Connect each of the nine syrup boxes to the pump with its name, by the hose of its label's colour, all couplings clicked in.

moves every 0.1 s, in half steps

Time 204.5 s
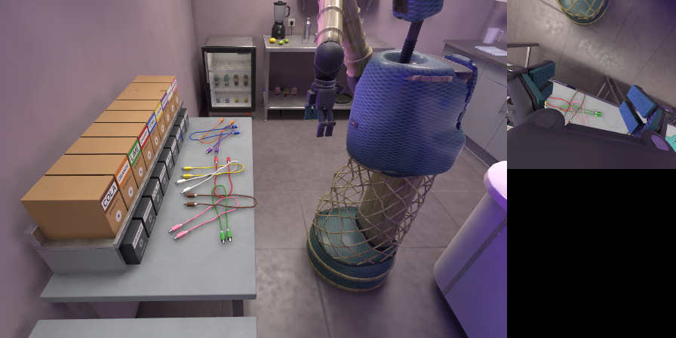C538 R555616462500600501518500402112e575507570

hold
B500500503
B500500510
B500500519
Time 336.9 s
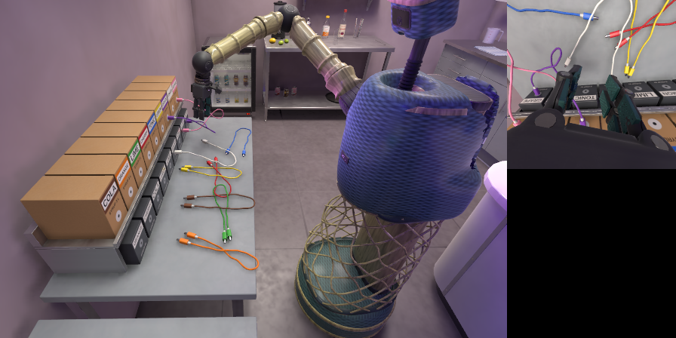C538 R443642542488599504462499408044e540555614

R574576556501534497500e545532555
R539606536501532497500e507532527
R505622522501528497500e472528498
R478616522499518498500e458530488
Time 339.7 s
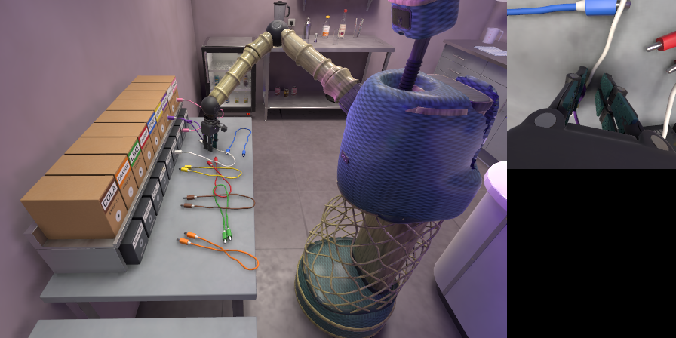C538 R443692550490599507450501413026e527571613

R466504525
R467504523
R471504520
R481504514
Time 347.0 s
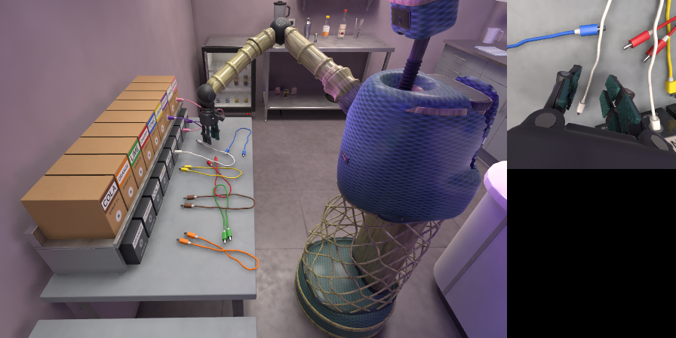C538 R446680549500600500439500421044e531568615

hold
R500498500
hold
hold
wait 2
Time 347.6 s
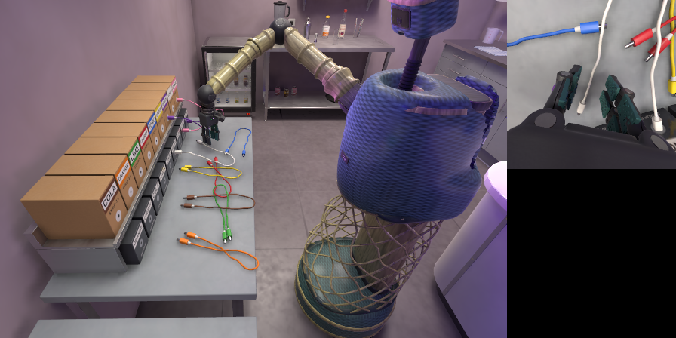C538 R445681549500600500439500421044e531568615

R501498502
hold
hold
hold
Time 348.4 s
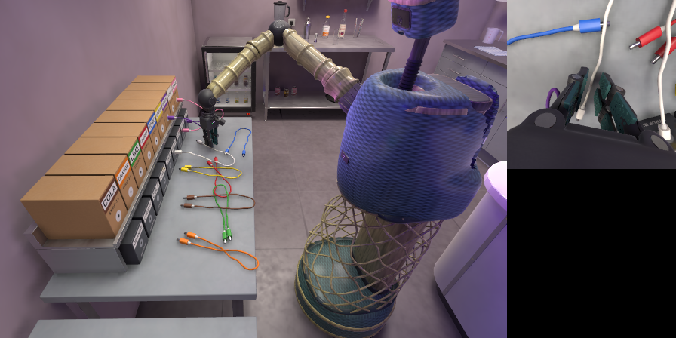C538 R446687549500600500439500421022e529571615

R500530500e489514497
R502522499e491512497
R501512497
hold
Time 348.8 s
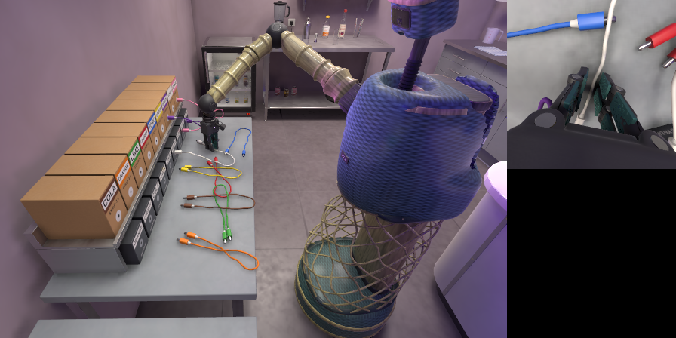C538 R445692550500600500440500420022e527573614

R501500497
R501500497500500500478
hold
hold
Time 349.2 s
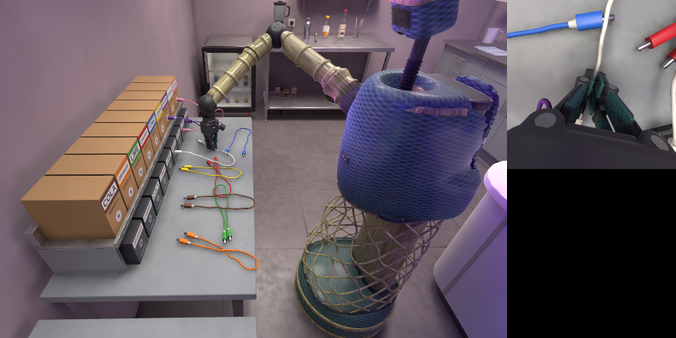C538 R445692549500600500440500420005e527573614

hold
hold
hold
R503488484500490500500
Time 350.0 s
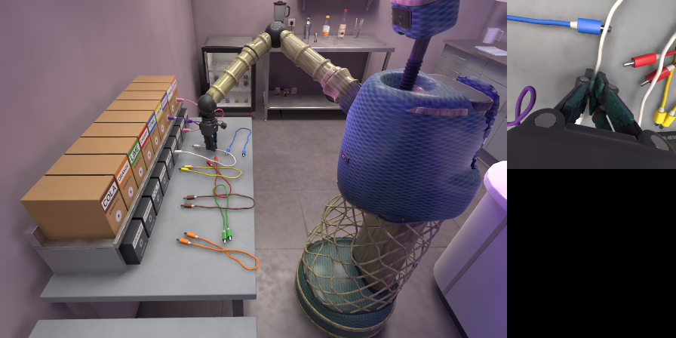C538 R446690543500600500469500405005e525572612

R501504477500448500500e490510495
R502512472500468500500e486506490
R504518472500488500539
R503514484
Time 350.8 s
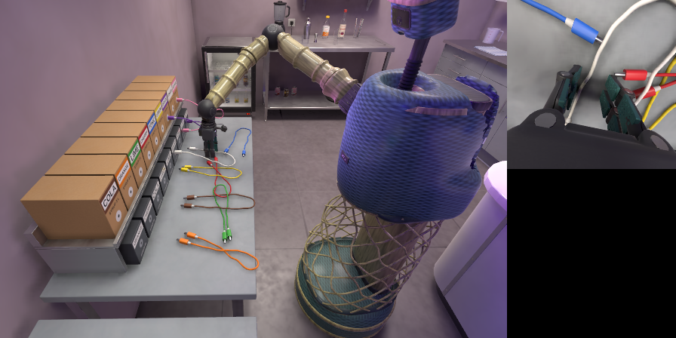C538 R447693537500600500489500401044e522574609

hold
hold
hold
hold
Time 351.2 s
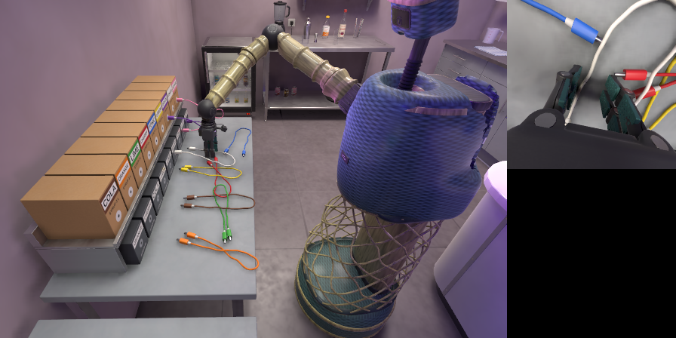C538 R447693537500600500489500401044e522574609

R504462499
R506422500e530472516
R508392499501500502500e540466521
R508380498501500502500e541462516
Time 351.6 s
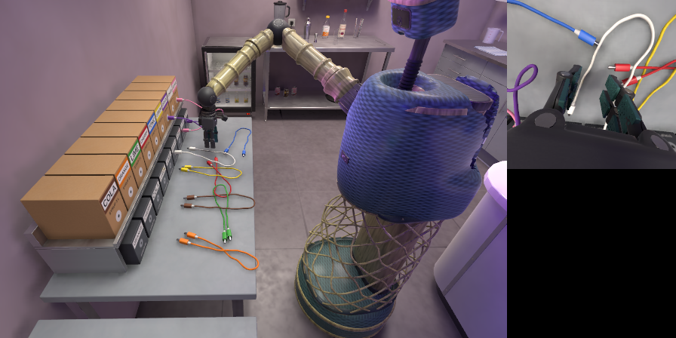C538 R448675538499600500488500401044e527569612

R505374496501500504500e545458515
R505372496501500504500e543458511
R503372491501500504500e537456503
R496388482502500506500e523460493
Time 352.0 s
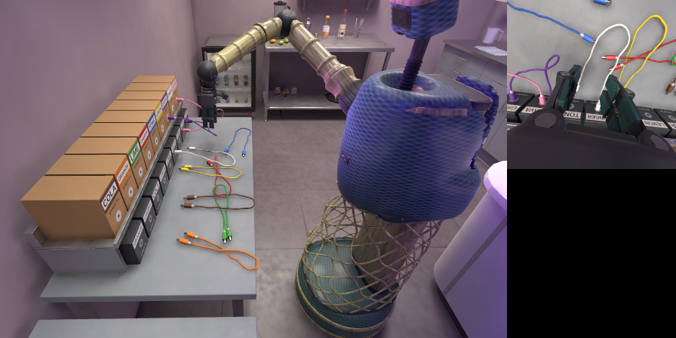C538 R448647536495600500488500401044e537560615

R474464477502500506500
R452546480502500506500
R444598497501500504500e450526474
R450612516500500506500e457542489
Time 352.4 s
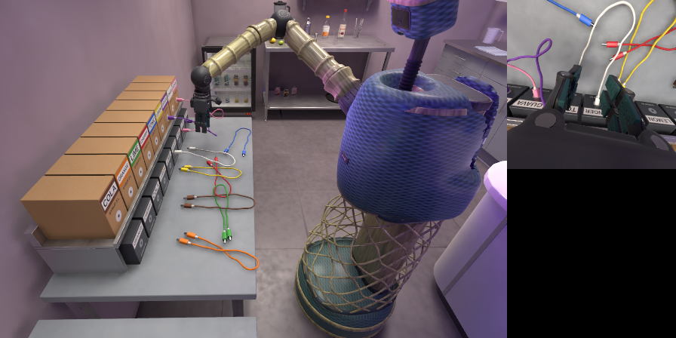C538 R439658534492600502488501401044e531559609

R457608524e462544493
R462598520500498506500e463540491
R467584515e470534491
R475566512e477528493
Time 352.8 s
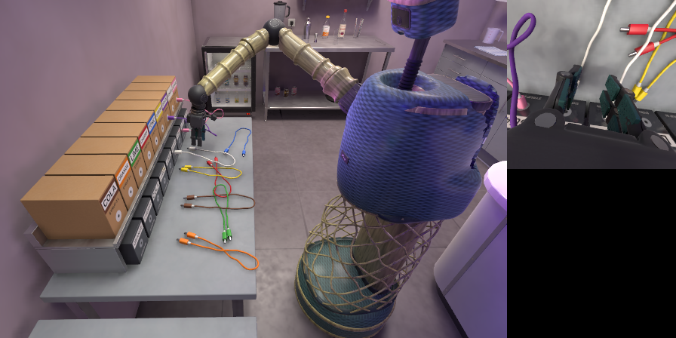C538 R431678538489599502489500401044e523568607

R486536509e488516495
Re498506501
hold
hold
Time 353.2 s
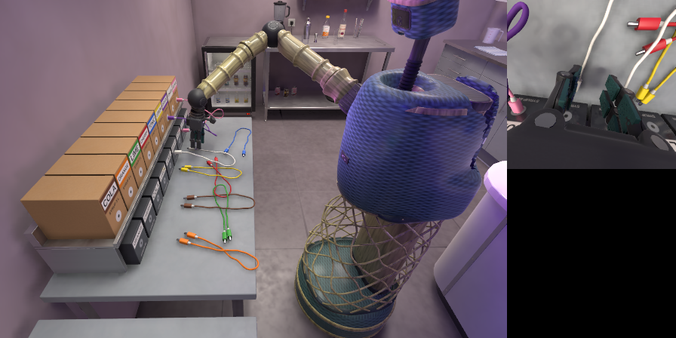C538 R430681539488599501489500401044e521570607

R491500511501504502500
R483500524501508502500
R483500526500508500500
R486498523
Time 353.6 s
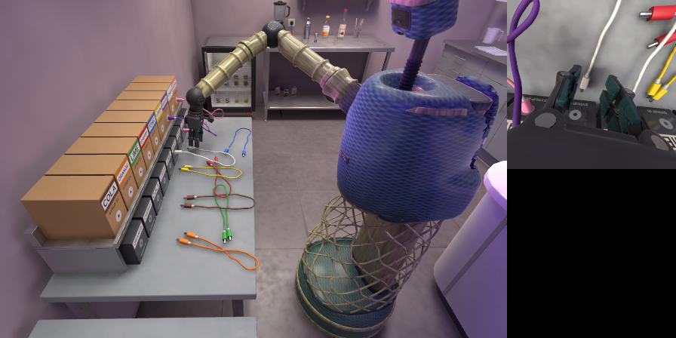C538 R427681544488599502484500401044e521570607

R492498513500502500500
hold
R500500500
hold
R502502499500502500484
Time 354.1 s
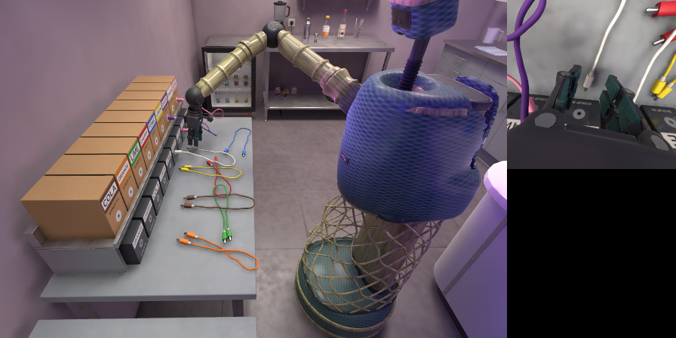C538 R426681545488599502484500401044e521571607

R504516499499504498500
R504532501499504496500e489516497
R503542501501506496500e484522497
R503544501499506496500
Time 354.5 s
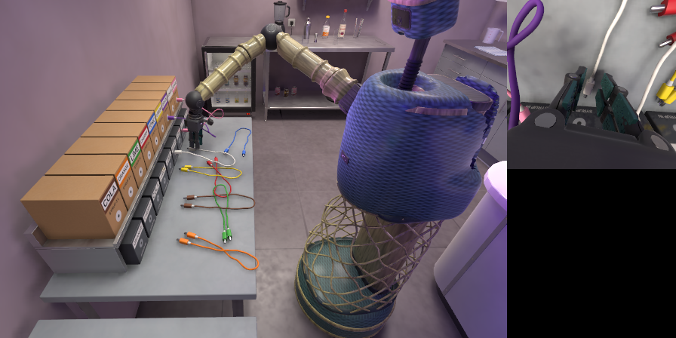C538 R427687546490600502480500402028e519574607

R502534499499504498500
R501522497
R501510496
R499504498
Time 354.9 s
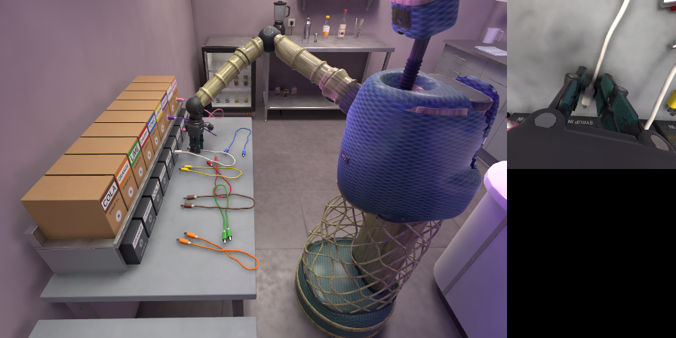C538 R427693546492600502478500402028e517576606

R500502500500500500472
hold
hold
hold
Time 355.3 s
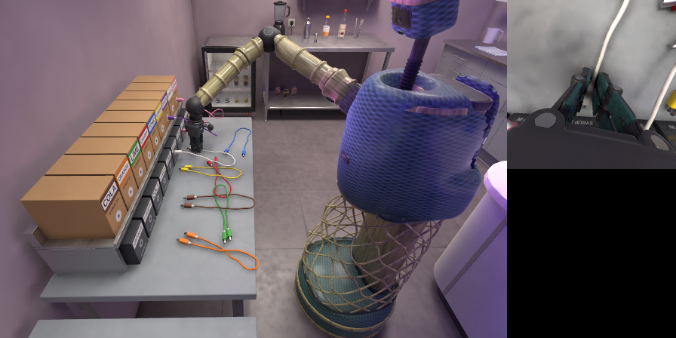C538 R427693546492600502478500402015e517576605

hold
hold
R507468489
R516432476e521470506
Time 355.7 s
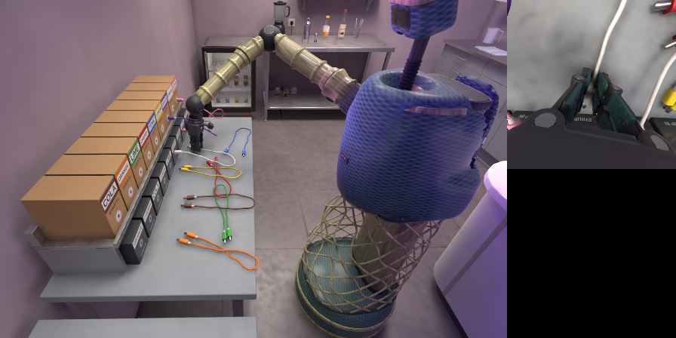C538 R427688544491600502478500402014e518574606

R531402465501498502500e530458509
R544390459500496500500e540450513
R547384464499492498500e542450512
R545384475501490497500e545456515
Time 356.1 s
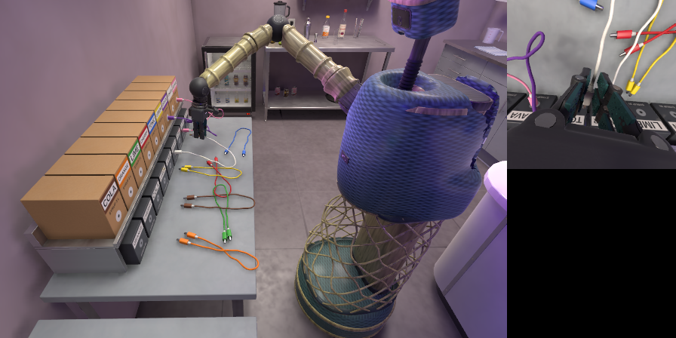C538 R436664537490600501483500401014e526564608

R537382497501490497500e550464524
R522386522500490500500e551476530
R497412562500488500500e546498538
R472444597499488498500e536518539
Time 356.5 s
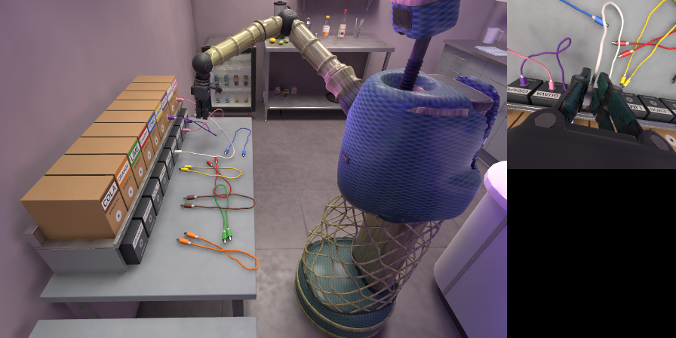C538 R439643545490599501491500400014e537559615

R454474613499488498500e524526534
R445492618502490499500e511532528
R442504613503490501500e502532520
R441510605503490501500e495528512
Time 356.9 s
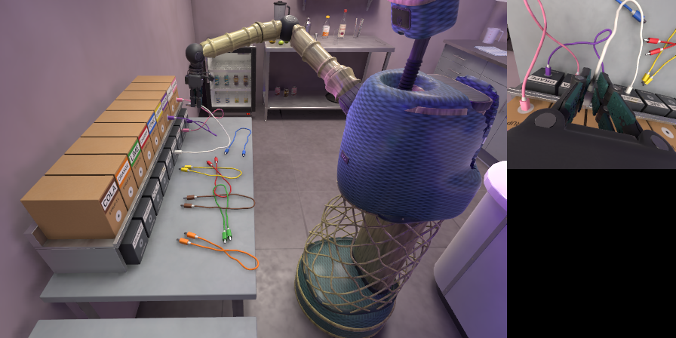C538 R427641570490600499499499400014e541566622

R441522580503492501500e480522498
R444534549
R454536519503498501500
R466528500
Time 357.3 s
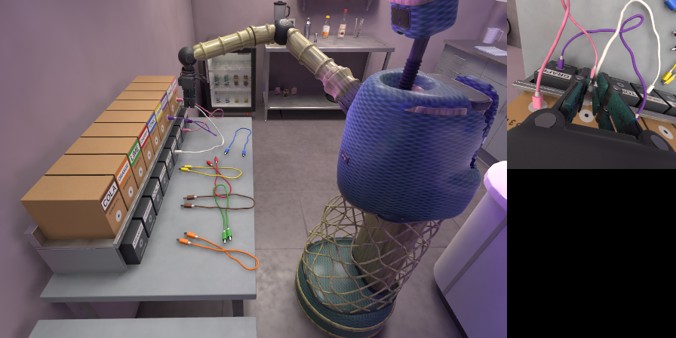C538 R416648580491600499502500400014e535570619

R484516495
R494504495
R499500496
hold
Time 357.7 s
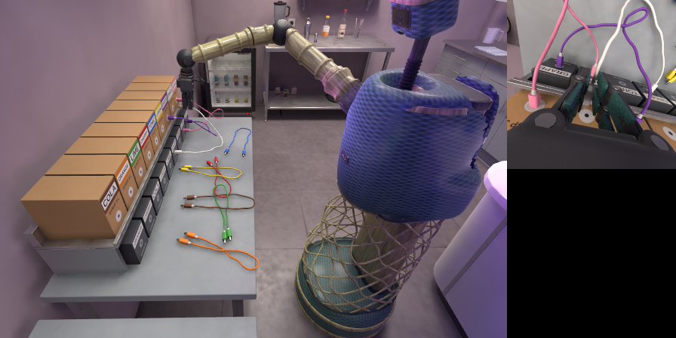C538 R414650579490599500502500400014e533570618

hold
hold
hold
R493498492
R485500486501500502500
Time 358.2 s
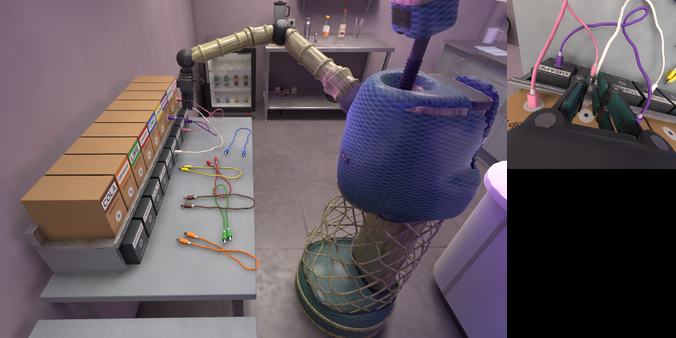C538 R414650579490599500502500400014e532570617

R483500486
R486500490
R489498493
R492498496
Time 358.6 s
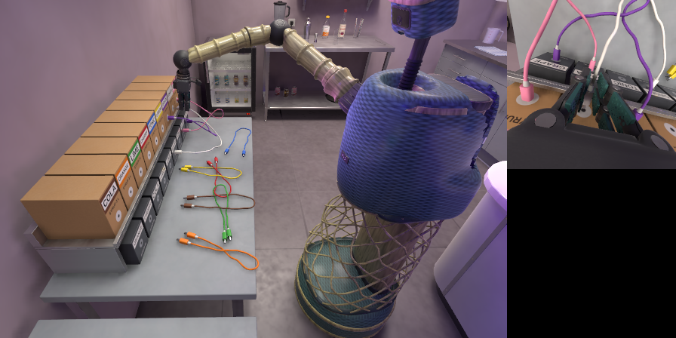C538 R410650577489599500502500400014e529570614

R495498497
R495498497
R493498498
R493498498
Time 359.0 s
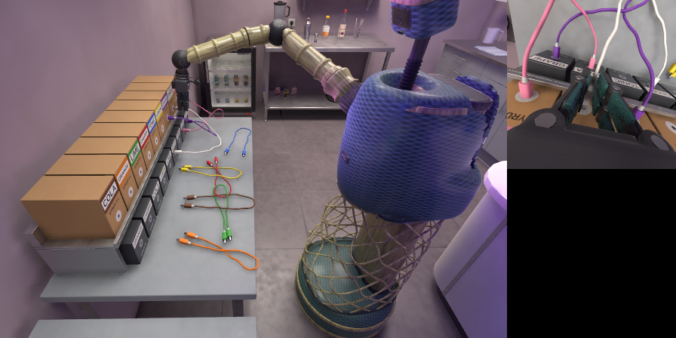C538 R409650576489599500502500400014e528569613

R493498498e496508499
R493498498
hold
hold
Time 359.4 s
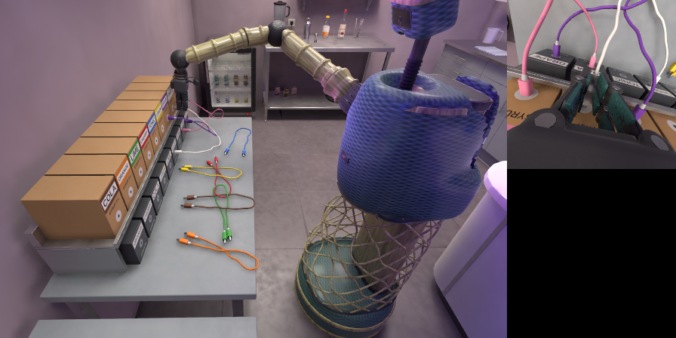C538 R408650576490599500502500400014e527571612

hold
R489498499
R483498499
R480498498
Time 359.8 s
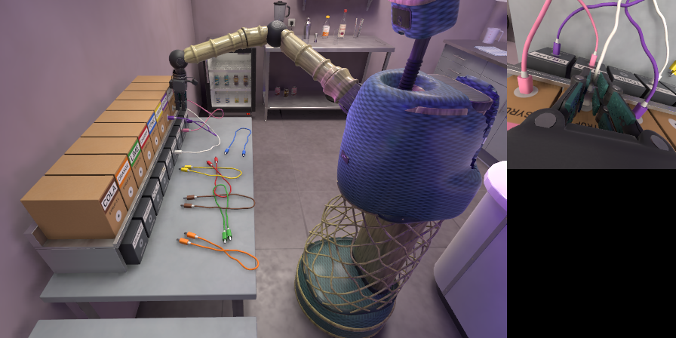C538 R406650576490600500502500400014e525571611

R480500498
R477500499
R477500499
hold
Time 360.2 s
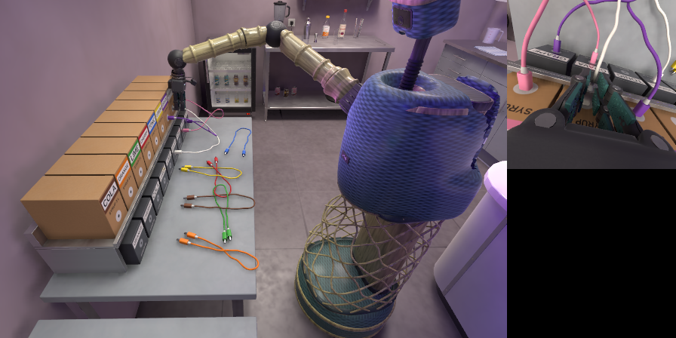C538 R405650576490599500503500400015e524571610

hold
R493500498
R502500499
hold
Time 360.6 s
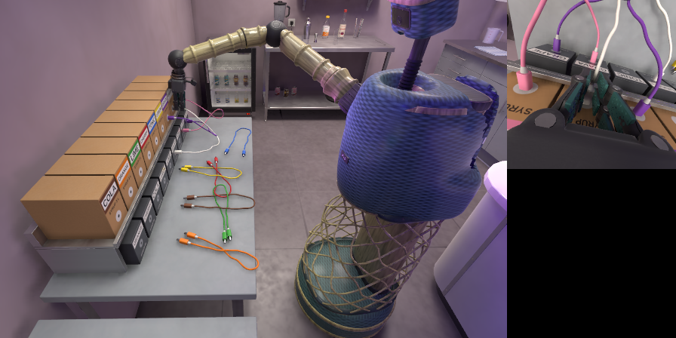C538 R404650576489599500502500400015e525570611

R501498497
R502498499
hold
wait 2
R504500499500500500513
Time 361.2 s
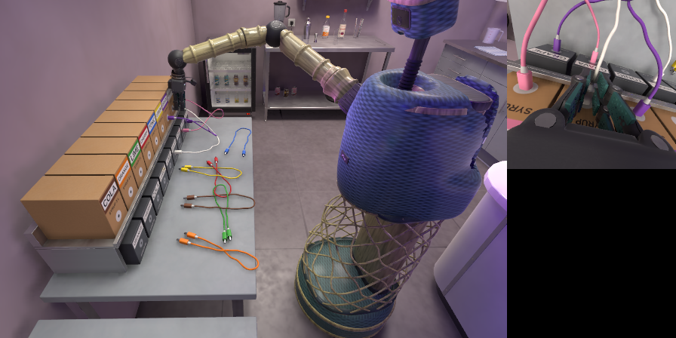C538 R404650576489599500503500400015e524570610

hold
hold
hold
R499498498
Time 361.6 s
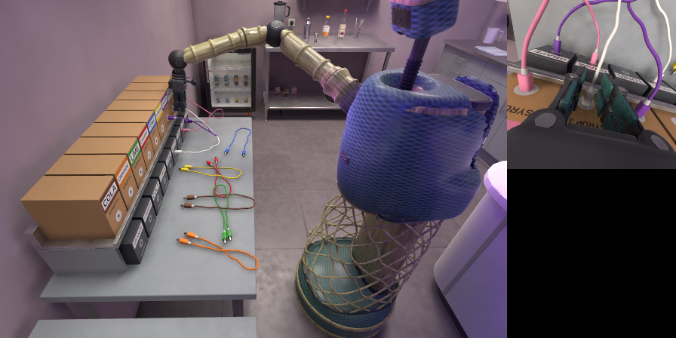C538 R405650577489599500502500400028e525570611

R499498496
hold
hold
hold
R513468489
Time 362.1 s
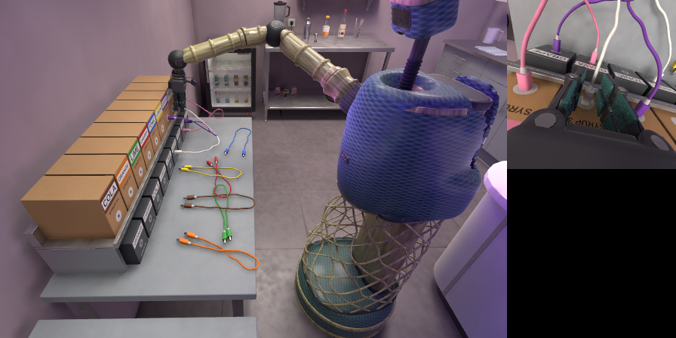C538 R405650576489599500502500400028e525570610

R528440474500500500516e521478508
R538444435e519472500
R544470400500502500500e506468487
R543490384500504500500e499466477
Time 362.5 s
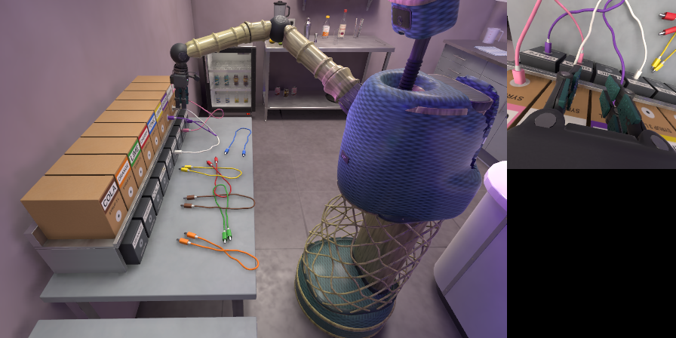C538 R412640563488599500502500400044e528564610

R544498381499506498500e493470471
R544498381499506498500e487470464
R543500379500504500500e485468461
R543500377500504500500e482468455
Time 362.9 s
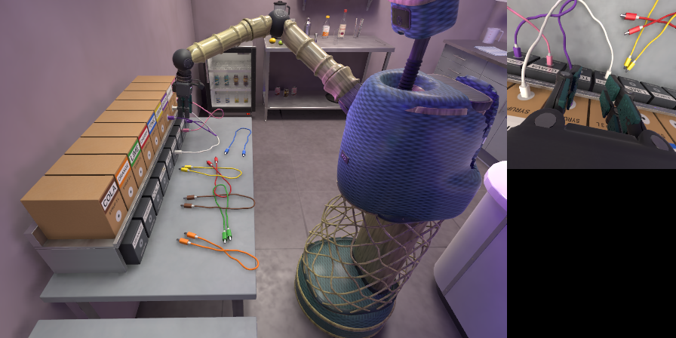C538 R421640537488599501498501400044e526557603

R543500377497506499500e480468450
R543498377497506499500e478468444
R543500379500506500500e477470440
R542500380500506500500e477470434
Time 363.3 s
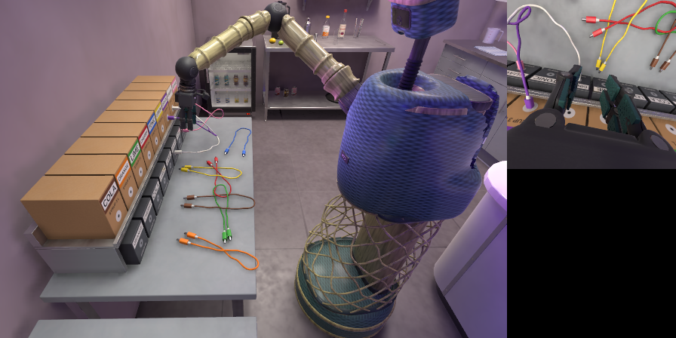C538 R429640514489599501494501400044e521549590

R542500380497506499500e478470429
R543500379497504499500e479472427
R542498382498506501500e478474423
R542500382500506500500e478474419
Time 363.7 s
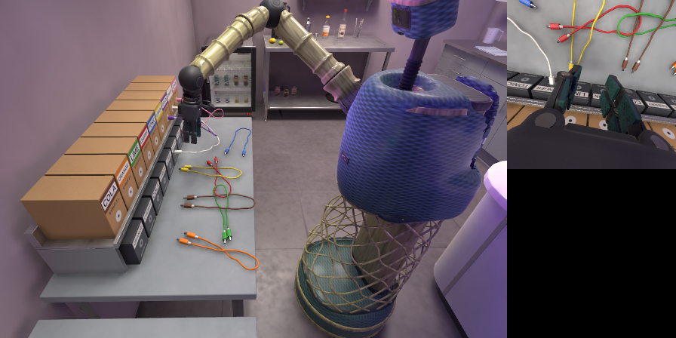C538 R440640484489599502488500401044e516543573

R544500381499506498500e481476414
R543500379497506499500e483480413
R542500382498506501500e486482410
R542500382498506501500e487484407
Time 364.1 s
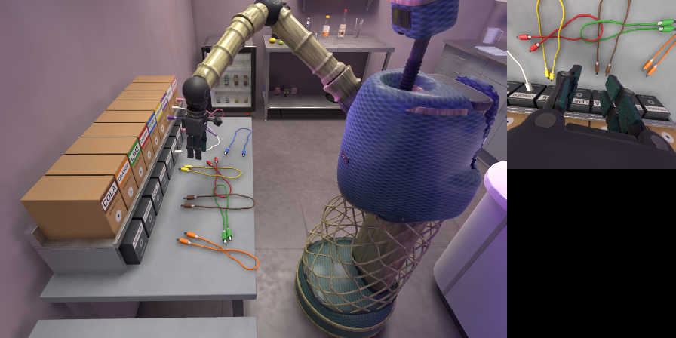C538 R449641458489599502484501401044e512537553

R542500380498506501500e491488404
R542498380500504500500e492490402
R542500382500504500500e496492401
R540506382498506501500e496498401
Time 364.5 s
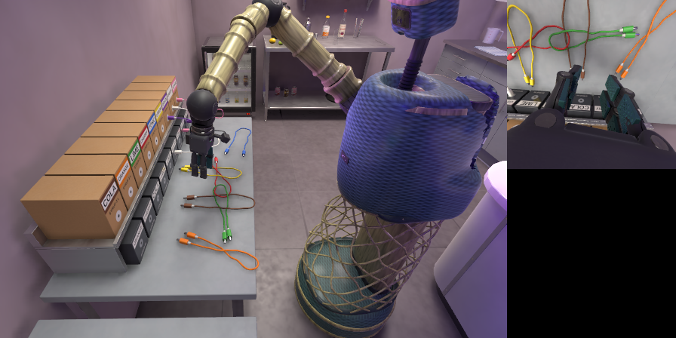C538 R458641432489599503480501402044e510535531

R534518384498506501500e495508399
R518544391497506499500e487526399
R499570406498506501500e478544404
R479594433500504500500e468558420
